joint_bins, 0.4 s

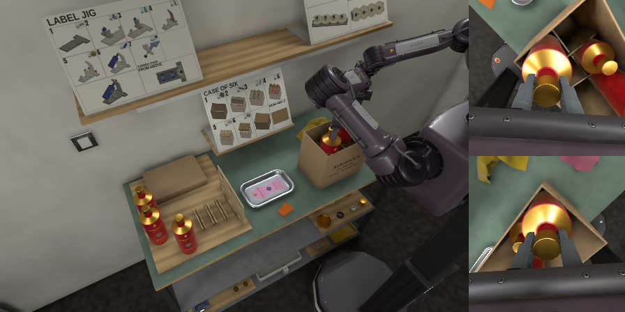R joints 120 15 -127 88 -63 30 25, 534 -89 334, 0 0 -100, -70 -71 0, 31. L joints 126 22 -125 111 -60 24 40, 445 88 332, 1 0 -100, 71 -71 0, 32. Torso joints 926. Base. Camera -186 831 1214, 61 -27 -75, -45 -89 -4

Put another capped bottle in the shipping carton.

116 128 125 128 135 117 130 0 115 124 122 126 136 114 129 0 129 128 128 128
